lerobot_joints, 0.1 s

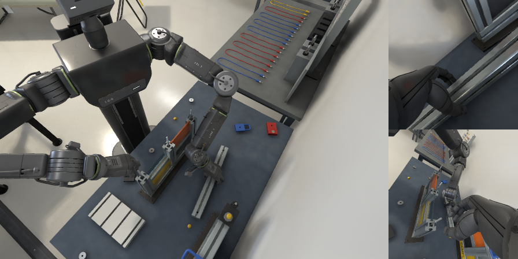R joints 121 58 -112 118 124 -53 -30, 425 -132 342, 0 0 -100, 17 99 0, 21, tips 13 23 104, 20 56 105, 5 56 105, -8 34 56, -18 33 50. L joints 82 27 -122 93 40 -69 120, 543 152 34, 0 0 -100, -87 -50 0, 56, tips 13 -5 105, 20 -73 105, 5 -74 105, -9 -34 55, -18 -33 50. Torso joints 720. Base. Camera 717 -99 965, -40 31 -86, 58 81 2
{"right_j1.pos": 121.4, "right_j2.pos": 58.2, "right_j3.pos": -112.1, "right_j4.pos": 118.4, "right_j5.pos": 123.8, "right_j6.pos": -53.4, "right_j7.pos": -29.9, "right_grip.pos": 26, "right_thumb_x.pos": 12.9, "right_thumb_y.pos": 22.5, "right_thumb_z.pos": 104.1, "right_index_x.pos": 19.7, "right_index_y.pos": 55.6, "right_index_z.pos": 104.7, "right_middle_x.pos": 4.8, "right_middle_y.pos": 55.8, "right_middle_z.pos": 104.8, "right_ring_x.pos": -8.1, "right_ring_y.pos": 34.0, "right_ring_z.pos": 55.8, "right_little_x.pos": -17.8, "right_little_y.pos": 32.9, "right_little_z.pos": 50.2, "left_j1.pos": 81.7, "left_j2.pos": 27.2, "left_j3.pos": -122.0, "left_j4.pos": 93.0, "left_j5.pos": 39.6, "left_j6.pos": -68.9, "left_j7.pos": 120.5, "left_grip.pos": 69, "left_thumb_x.pos": 12.7, "left_thumb_y.pos": -5.2, "left_thumb_z.pos": 104.7, "left_index_x.pos": 20.3, "left_index_y.pos": -73.2, "left_index_z.pos": 105.3, "left_middle_x.pos": 4.9, "left_middle_y.pos": -74.0, "left_middle_z.pos": 105.3, "left_ring_x.pos": -8.5, "left_ring_y.pos": -33.8, "left_ring_z.pos": 55.4, "left_little_x.pos": -18.0, "left_little_y.pos": -33.1, "left_little_z.pos": 50.1, "t1.pos": 720.0, "forward.pos": 0.0, "left.pos": 0.0, "turn_left.pos": 0.0}

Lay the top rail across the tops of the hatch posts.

{"right_j1.pos": 121.4, "right_j2.pos": 58.3, "right_j3.pos": -112.1, "right_j4.pos": 118.4, "right_j5.pos": 123.8, "right_j6.pos": -53.4, "right_j7.pos": -29.9, "right_grip.pos": 26, "right_thumb_x.pos": 13.0, "right_thumb_y.pos": 22.4, "right_thumb_z.pos": 104.1, "right_index_x.pos": 19.7, "right_index_y.pos": 55.6, "right_index_z.pos": 104.8, "right_middle_x.pos": 4.4, "right_middle_y.pos": 55.1, "right_middle_z.pos": 104.9, "right_ring_x.pos": -8.2, "right_ring_y.pos": 34.0, "right_ring_z.pos": 55.9, "right_little_x.pos": -17.6, "right_little_y.pos": 32.9, "right_little_z.pos": 50.3, "left_j1.pos": 81.6, "left_j2.pos": 27.2, "left_j3.pos": -122.1, "left_j4.pos": 93.0, "left_j5.pos": 39.5, "left_j6.pos": -68.9, "left_j7.pos": 120.6, "left_grip.pos": 66, "left_thumb_x.pos": 13.7, "left_thumb_y.pos": -11.2, "left_thumb_z.pos": 104.7, "left_index_x.pos": 18.8, "left_index_y.pos": -68.8, "left_index_z.pos": 105.3, "left_middle_x.pos": 3.8, "left_middle_y.pos": -70.1, "left_middle_z.pos": 105.3, "left_ring_x.pos": -8.5, "left_ring_y.pos": -33.8, "left_ring_z.pos": 55.4, "left_little_x.pos": -17.8, "left_little_y.pos": -33.2, "left_little_z.pos": 50.1, "t1.pos": 720.0, "forward.pos": -0.1, "left.pos": -0.1, "turn_left.pos": 0.0}
